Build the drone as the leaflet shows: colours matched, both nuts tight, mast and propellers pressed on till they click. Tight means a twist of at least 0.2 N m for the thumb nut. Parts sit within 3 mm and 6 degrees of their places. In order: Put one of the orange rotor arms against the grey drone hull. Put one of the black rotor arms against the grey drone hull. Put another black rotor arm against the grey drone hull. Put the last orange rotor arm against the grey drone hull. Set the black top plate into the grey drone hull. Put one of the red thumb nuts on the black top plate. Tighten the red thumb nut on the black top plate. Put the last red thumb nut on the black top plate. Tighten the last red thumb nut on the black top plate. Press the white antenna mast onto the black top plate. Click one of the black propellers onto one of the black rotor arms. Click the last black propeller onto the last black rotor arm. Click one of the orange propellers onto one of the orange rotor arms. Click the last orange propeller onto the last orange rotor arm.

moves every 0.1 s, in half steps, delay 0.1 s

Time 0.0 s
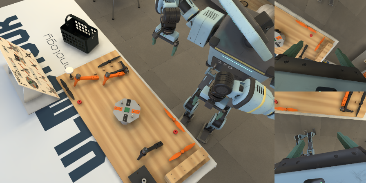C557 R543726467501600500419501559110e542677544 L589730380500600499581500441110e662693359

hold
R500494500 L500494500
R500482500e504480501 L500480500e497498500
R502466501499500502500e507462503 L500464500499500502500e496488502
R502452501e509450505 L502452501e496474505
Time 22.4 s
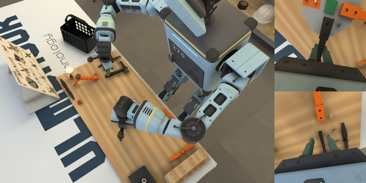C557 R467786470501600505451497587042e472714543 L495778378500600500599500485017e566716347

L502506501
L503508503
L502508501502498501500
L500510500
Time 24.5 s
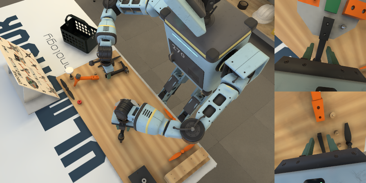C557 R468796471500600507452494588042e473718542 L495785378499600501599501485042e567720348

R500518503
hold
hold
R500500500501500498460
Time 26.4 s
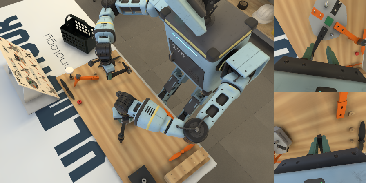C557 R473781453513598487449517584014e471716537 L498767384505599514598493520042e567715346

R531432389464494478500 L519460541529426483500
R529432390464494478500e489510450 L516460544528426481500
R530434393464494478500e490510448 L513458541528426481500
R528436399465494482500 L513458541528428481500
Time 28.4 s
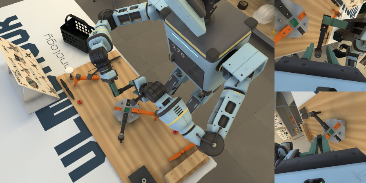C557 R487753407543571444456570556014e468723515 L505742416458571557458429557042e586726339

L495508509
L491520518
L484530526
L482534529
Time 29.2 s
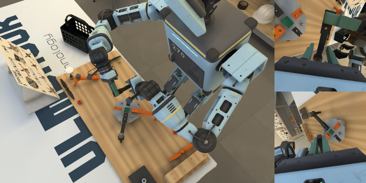C557 R487753407543571444456570556014e468723515 L500751423458571557458430557042e581732344

L500500500
L500500500499500502460
L500500500499500502460
L500500500500500500463
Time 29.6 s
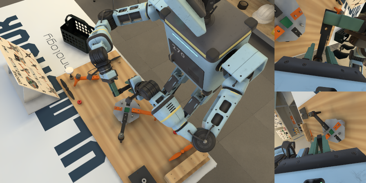C557 R487753407543571444456570556014e468723515 L499751424458571557459430558030e581732345

hold
hold
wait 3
R500500500500500500532
hold
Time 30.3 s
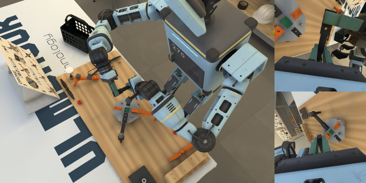C557 R487753407543571444457570556014e468723515 L499751424458571557459429558017e581732345

hold
hold
hold
hold
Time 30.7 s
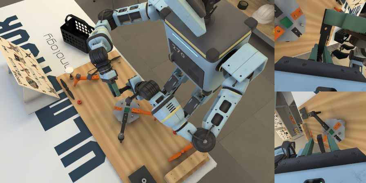C557 R487753407543571444457570556046e468723515 L499751424458571557458430558017e581732345

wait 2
R491486511
R483472525
R468470543503502505500
R453480562507506513496 L500500500498498499500
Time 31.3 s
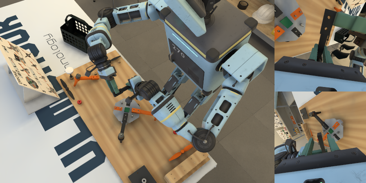C557 R484749411542572444456570557046e467721517 L499751424458571557458429557017e581732345

R437514578516512525500 L500506503497492495500
R425550586522516536500e507468565 L502516507493486487500
R423564589526518541500 L503528513488478477500
R422564591526520541500 L503536518481468469500
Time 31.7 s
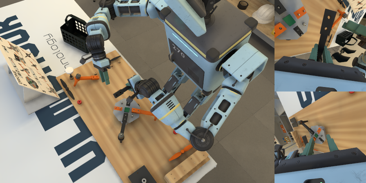C557 R469754428520585451449551569042e468715530 L500754425459576550449435556017e579732346

R422566594527520543500 L506544521478462464500
R420562592526520544500 L508546522476458463500
R423560589526520541500 L510546523475458461500
R428558583524518537500 L510544523476458460500
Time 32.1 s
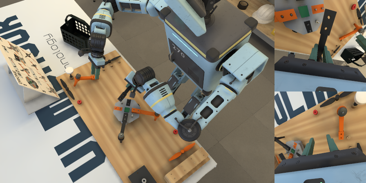C557 R451768449484594469449519584042e471712542 L501763429471592526419462545017e567731355

R444552560517514529500 L510542523477458461500
R461544533509508518500e503506503 L511540522478462464500
R477532510504504508500 L509538518483472473500
R487520500 L507536511488482483500
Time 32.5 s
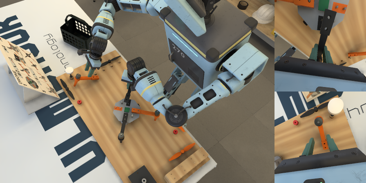C557 R440779460465591481454501589042e473713545 L503773434494600504403493522017e555730371

R497512497 L503528505495490491500
R498508499 L502520501
R498504499 L502512501
L500506500
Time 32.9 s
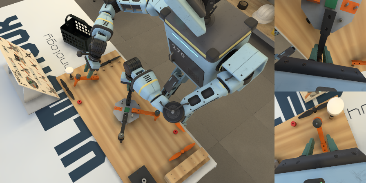C557 R439782460464591481454501589042e473714545 L504779435500600500401500515017e553732376

L500504500500500500500
hold
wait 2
L499500502
L499504502497498500500
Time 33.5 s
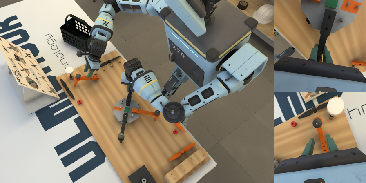C557 R439782460464591481454501589042e473715544 L504779435500600500401500515017e554733376

L502508501
L502510501497500500500
L500510500
L500510500
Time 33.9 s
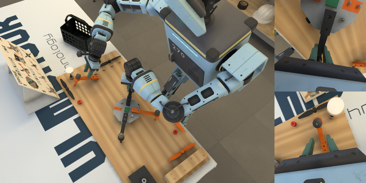C557 R439782460464591481454501589042e473715544 L504781436500600498401500515017e554733377

L500510500
L500510500
L500510500
L500510500
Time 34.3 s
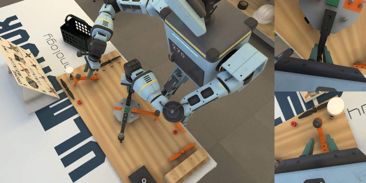C557 R439782459464591481454501589042e473715544 L504783436500600498401500515017e554734377

L500508500
hold
L500500500
hold
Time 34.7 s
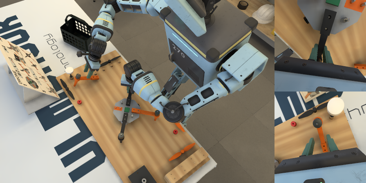C557 R439781459464591481454501589042e473715544 L504784436500600499401500515017e554734377

hold
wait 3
R500502500 L500500500500500500525
R496512502
R493526502503500500500
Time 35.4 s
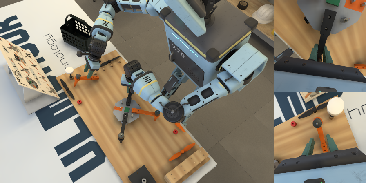C557 R439782459464591481454501589042e473715544 L504784436500600499401500515019e554734377

R488538498
R485546496
R485540496
R488530496
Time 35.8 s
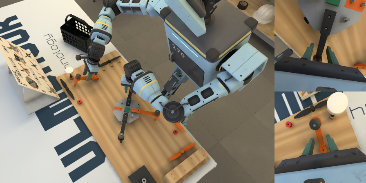C557 R437789459464592482454499589042e473718542 L504784436500600498401500515042e554734377

hold
R498504499
hold
R500500500501500498460
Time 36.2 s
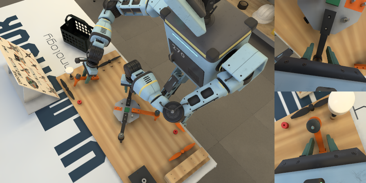C557 R435793459464592482454499589042e473720540 L504784436500600498401500515042e554734377

R500500500501500498460
R500500500500500500467
hold
hold
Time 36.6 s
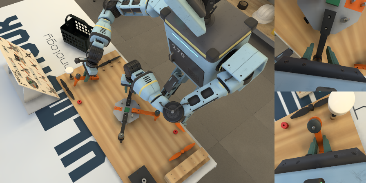C557 R435793459464592483454499589017e473720540 L504784436500600498401500515042e554734377

hold
L500480500
R500496500 L500460497500502500506
R500482500 L504444480500512500500
R504466495500502500500 L506442454500526500500e500454449
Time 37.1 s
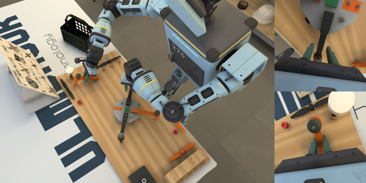C557 R435793459465592482454499589017e473720540 L504780436500600499401500515047e553732377

R519458474501508496500 L512462418501546498500e514446419
R539460449502518488500 L518488386501562498500e539458403
R556472424502526481500 L520502373501568498500
R564478411504530480500e478522403 L520500373501568498500
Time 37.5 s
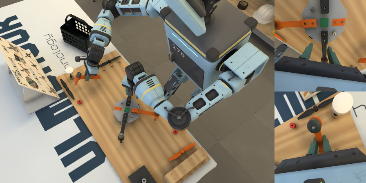C557 R439785453467593485461501592017e471719536 L507772419500600499411501546048e558723361

R570486407505530478500e481522392 L519502374501570498500
R568484406503532477500e490520392 L518500376500570500500
R569482404502532476500 L519500374500570500500
R569482404503530477500 L519500374500570500500
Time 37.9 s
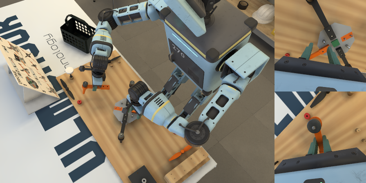C557 R454781433481598494484503599017e468724514 L511772391500600499447501585048e572717343

R568484409504530480500 L519500374500570500500e568484457
R561486418502528481500 L519500374501570498500
R543498440500520487500 L519502374501570498500
R527514463499512492500 L519502374500572500500
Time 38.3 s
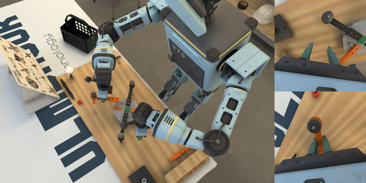C557 R469777413496600500508501600017e471727491 L516772363500600500497500600048e587713333

R511516483 L519502374500572500500
R505514494500502497500 L519506374500570500500
R501510498 L519508377500570500500
R500506500 L519510381499566502500
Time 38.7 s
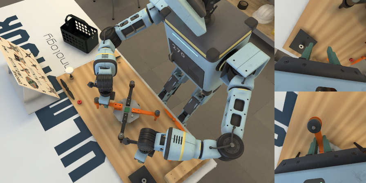C557 R473780408500600500514500599017e474729486 L520773335500600500549500587048e597709328

R500504500 L513518410499550502500
L510528443500534500500
L503528474500518500500
L500522490
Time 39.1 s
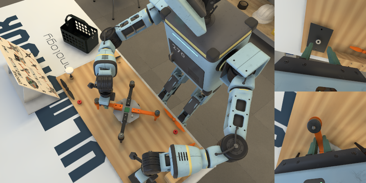C557 R473781408500600500514500599017e474730486 L523777315500600500578500562048e599709328

L500514497
L500510500
hold
L500500500500502500500
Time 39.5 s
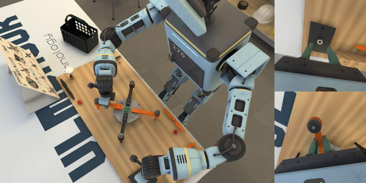C557 R473781408500600500514500599017e474730486 L523780313500600500580500560048e598710328

hold
L500500500
hold
R499502502502500501500
R497504503
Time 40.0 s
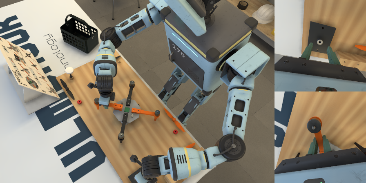C557 R473781408500600500514500599017e474730486 L523780313500600500580500560048e598711328

R500506503
R500506503500498500500
R500508503
R499510502
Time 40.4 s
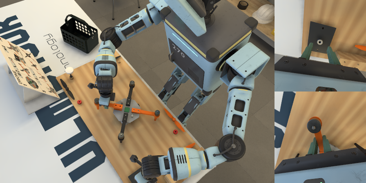C557 R473783409500600500513500599017e474730486 L523780313500600500580500560048e598711328

R500510500
R500510500
R500510500
R500510500
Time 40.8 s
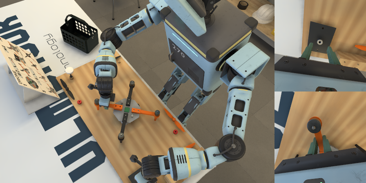C557 R473785409500600500513500599017e474731486 L523780313500600500580500560048e598711328

R498510499
R498508499
R500504500
hold
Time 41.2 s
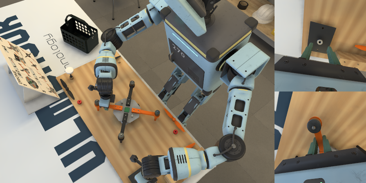C557 R473787409500600500513500599017e475732486 L523780313500600500580500560048e598711328

hold
R500502500502500501525 L499512502
L495526503
L495540503498500499500
